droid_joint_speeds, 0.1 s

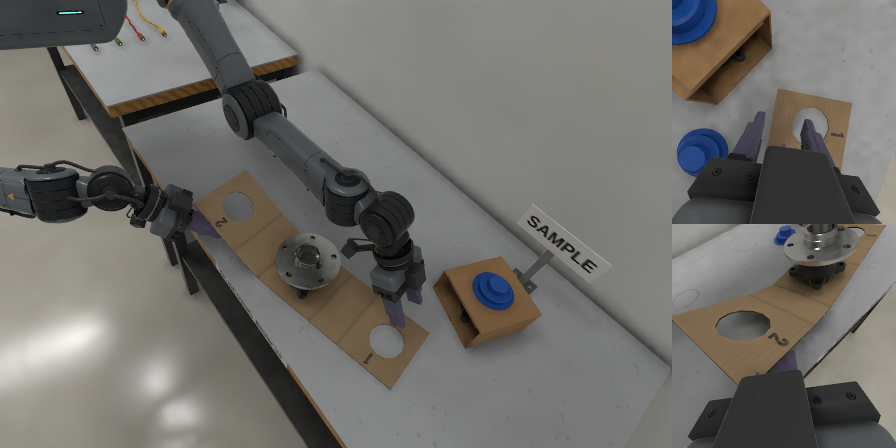R joints 30 5 -56 92 -38 -35 38, 443 219 31, 28 78 -56, 94 -34 0, 0. L joints 50 14 9 47 12 -71 0, 738 498 53, 41 23 -88, 47 -88 -1, 52. Torso joints 407. Base. Camera 954 156 710, -52 35 -78, 40 91 14

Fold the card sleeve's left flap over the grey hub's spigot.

[0.00, 0.00, 0.00, 0.00, 0.00, 0.00, 0.00, 1.00, 0.02, -0.01, 0.03, -0.19, -0.06, 0.13, -0.01, 0.44, 0.000, 0.000, 0.000, 0.00]
